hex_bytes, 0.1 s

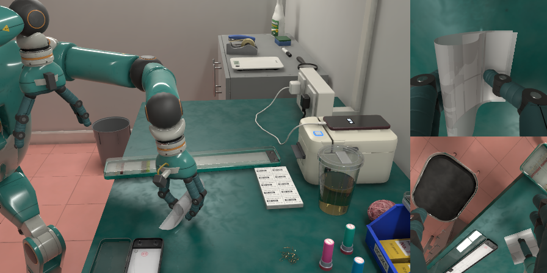R -335 359 766, 0 100 0, 70 0 71, 126, tips 0 -75 146, 12 74 147, -12 74 147. L -58 531 702, 13 99 -5, -91 14 40, 11, tips 0 14 145, 12 -14 147, -12 -14 146. Camera 1310, -1 45 89, 100 2 0

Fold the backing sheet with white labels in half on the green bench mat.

800800800800800800000800800800800800800800800800801800800800800800EA3800800800800800800800800800
